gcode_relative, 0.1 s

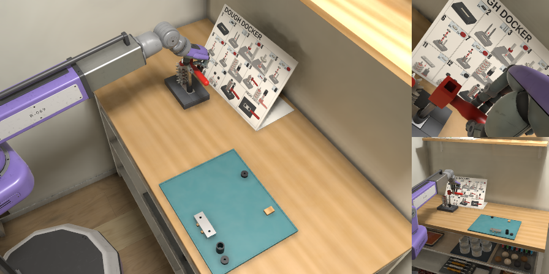R 796 -134 186, 0 -1 -100, 97 -24 0, 17, tips 15 30 122, 23 62 123, 7 61 123, -8 29 64, -17 31 56. Base. Camera 29 -940 1172, 45 44 -78, 70 -71 0

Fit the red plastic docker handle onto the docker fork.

G91 G1 X0.5 Y-0.1 Z-2.5 A0.0 B0.0 C0.0 S1.9
